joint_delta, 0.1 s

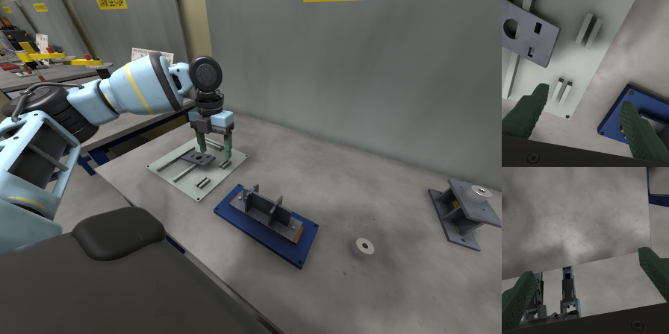R joints 20 133 36 113 137 -90 41, 383 -296 284, 0 0 -100, 0 -100 0, 110. L joints 129 64 -87 103 101 -102 52, 478 363 113, -9 -4 -100, 21 -98 2, 77. Torso joints 359. Base. Head 34 42. Camera 200 47 416, 61 42 -67, 56 -83 0

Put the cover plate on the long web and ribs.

R500500500499500499500500 L497519490445504513617500 B500500500
